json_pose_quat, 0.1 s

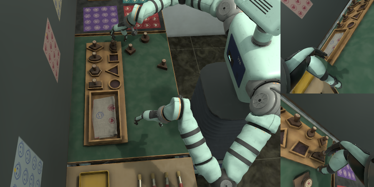R 572 -346 95, 0 0 -100, 95 -32 0, 46, tips 13 10 105, 18 69 105, 3 68 105. L 473 173 137, 0 0 -100, -97 26 0, 81, tips 13 10 103, 18 -89 104, 3 -90 106. Base. Camera 581 623 1095, -7 -53 -85, -100 9 3
{"right": {"position": [0.572, -0.346, 0.095], "rotation": [0.000, -0.814, -0.581, 0.000], "gripper": 0.046, "thumb": [0.013, 0.010, 0.105], "index": [0.018, 0.069, 0.105], "middle": [0.003, 0.068, 0.105]}, "left": {"position": [0.473, 0.173, 0.137], "rotation": [0.003, -0.608, 0.794, 0.001], "gripper": 0.081, "thumb": [0.013, 0.010, 0.103], "index": [0.018, -0.089, 0.104], "middle": [0.003, -0.090, 0.106]}, "base": [0.000, 0.000, 0.000]}

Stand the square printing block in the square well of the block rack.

{"right": {"position": [0.568, -0.346, 0.094], "rotation": [0.000, -0.770, -0.638, 0.000]}, "left": {"thumb": [0.013, 0.011, 0.104]}}
